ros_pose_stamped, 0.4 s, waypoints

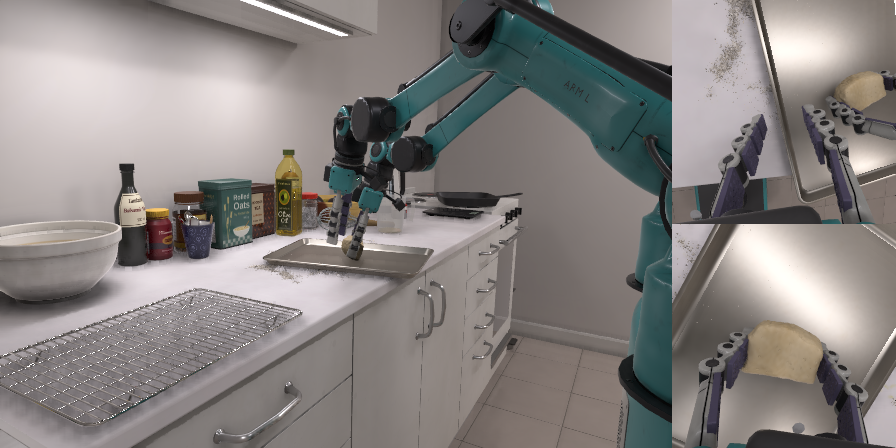R 725 -391 33, 27 16 -95, 50 -86 0, 69. L 692 -261 100, 25 -15 -96, 19 -96 20, 46. Camera 125 666 308, 52 -84 -17, -85 -53 1
right_pose: {position: {x: 0.7248, y: -0.3910, z: 0.0331}, orientation: {x: -0.953, y: -0.257, z: -0.154, w: 0.043}}
right_gripper: {position: 0.0686}
left_pose: {position: {x: 0.6919, y: -0.2612, z: 0.1000}, orientation: {x: 0.983, y: 0.106, z: 0.118, w: 0.088}}
left_gripper: {position: 0.0459}

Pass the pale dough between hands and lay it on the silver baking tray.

right_pose: {position: {x: 0.7243, y: -0.3906, z: 0.0235}, orientation: {x: -0.954, y: -0.255, z: -0.150, w: 0.040}}
right_gripper: {position: 0.0684}
left_pose: {position: {x: 0.6905, y: -0.2597, z: 0.0985}, orientation: {x: 0.984, y: 0.110, z: 0.114, w: 0.079}}
